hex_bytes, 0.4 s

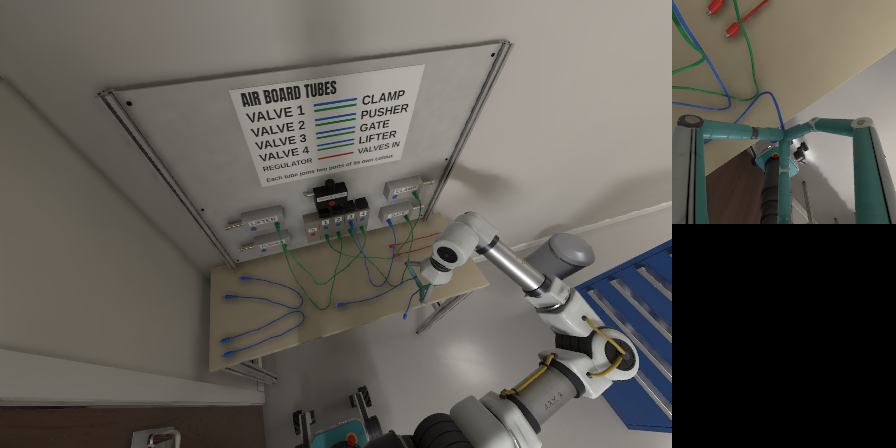R 272 775 298, 0 100 0, 65 0 -76, 0, tips 0 -7 167, 4 3 168, -4 3 167. Base. Head -16 53. Camera 864, 0 80 59, 100 0 0

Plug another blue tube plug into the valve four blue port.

7087A769F811807AD1FFF800800800800800800800800800800800800800800
